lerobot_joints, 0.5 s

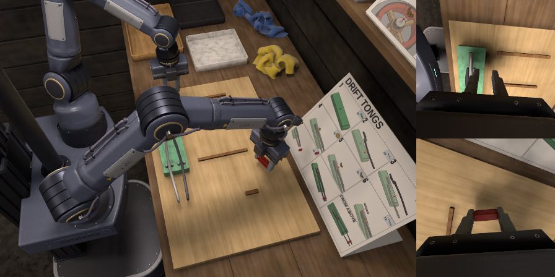R joints -18 52 -21 64 -4 67 -16, 602 -159 57, 0 0 -100, 39 -92 0, 46. L joints -34 15 -18 113 -17 60 116, 378 146 123, 0 0 -100, 100 0 0, 25. Torso joints 429. Base. Camera 295 -640 927, 15 56 -81, 97 -25 1
{"right_j1.pos": -18.4, "right_j2.pos": 52.5, "right_j3.pos": -20.9, "right_j4.pos": 64.2, "right_j5.pos": -3.8, "right_j6.pos": 67.0, "right_j7.pos": -16.1, "right_grip.pos": 42, "left_j1.pos": -34.3, "left_j2.pos": 15.3, "left_j3.pos": -17.8, "left_j4.pos": 112.6, "left_j5.pos": -16.8, "left_j6.pos": 59.8, "left_j7.pos": 116.0, "left_grip.pos": 23, "t1.pos": 429.3, "forward.pos": 0.0, "left.pos": 0.0, "turn_left.pos": 0.0}

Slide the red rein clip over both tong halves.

{"right_j1.pos": -21.6, "right_j2.pos": 46.4, "right_j3.pos": -23.0, "right_j4.pos": 65.9, "right_j5.pos": -3.6, "right_j6.pos": 71.8, "right_j7.pos": -9.3, "right_grip.pos": 33, "left_j1.pos": -34.3, "left_j2.pos": 15.3, "left_j3.pos": -17.8, "left_j4.pos": 112.6, "left_j5.pos": -16.9, "left_j6.pos": 59.8, "left_j7.pos": 116.0, "left_grip.pos": 23, "t1.pos": 429.3, "forward.pos": 0.0, "left.pos": 0.1, "turn_left.pos": 0.0}
